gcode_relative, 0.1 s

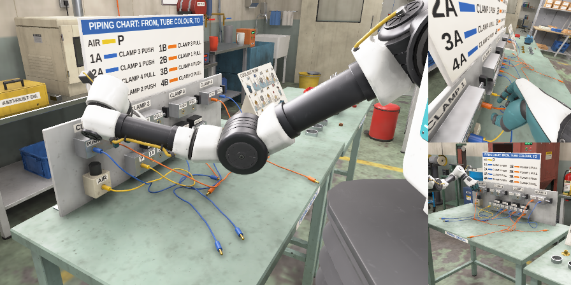R 578 -500 186, 38 -27 -88, -59 -81 -1, 14, tips 15 26 124, 15 67 126, 6 44 74, -10 40 66, -22 40 58. Base. Camera 329 335 528, 0 -92 -38, -100 0 1

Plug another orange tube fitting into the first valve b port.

G91 G1 X-5.7 Y3.7 Z6.6 A0.0 B0.0 C0.0 S14.2
